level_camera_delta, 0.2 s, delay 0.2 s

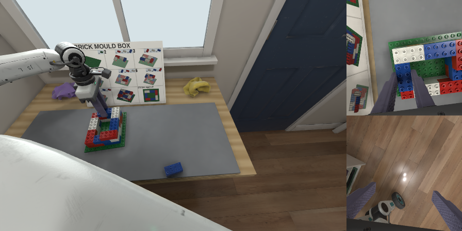R 539 409 -77, 0 100 0, 39 0 -92, 128. L -312 457 396, 0 100 0, 18 0 -98, 30. Base. Head 22 51. Camera 529, 0 78 63, 100 0 0

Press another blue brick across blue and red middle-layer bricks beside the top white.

R500500500 L500501500500500499515 B500500500 E499500
